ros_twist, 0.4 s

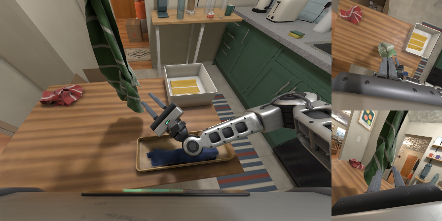R 371 61 1042, 69 69 23, 47 -66 58, 30. L 402 141 1332, 22 10 -97, 22 -97 -5, 2. Base. Head 0 54. Camera 113 0 1339, 58 0 -81, 0 -100 0

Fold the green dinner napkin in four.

right_twist: {linear: {x: 0.045, y: 0.009, z: 0.008}, angular: {x: -0.02, y: 0.00, z: 0.00}}
right_gripper: {position: 0.028}
left_twist: {linear: {x: 0.000, y: 0.000, z: 0.000}, angular: {x: 0.00, y: 0.00, z: 0.00}}
left_gripper: {position: 0.000}
cmd_vel: {linear: {x: 0.000, y: 0.000}, angular: {z: 0.000}}
head: {pan: 0.00, tilt: 0.00}
